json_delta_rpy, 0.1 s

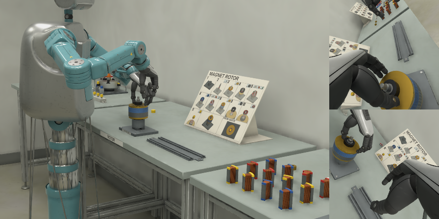R 410 -230 213, 0 0 -100, 64 77 0, 29, tips 15 16 124, 15 77 126, 7 43 74. L 371 -31 143, -1 0 -100, -80 60 0, 57, tips 14 -7 124, 21 -78 125, 4 -79 125. Base. Camera 430 -2204 551, 2 98 -20, 100 -2 1

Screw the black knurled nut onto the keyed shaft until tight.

{"left": {"grip": 0.42, "thumb": {"thumb_x": 0.0, "thumb_y": -1.5, "thumb_z": 0.0}}}
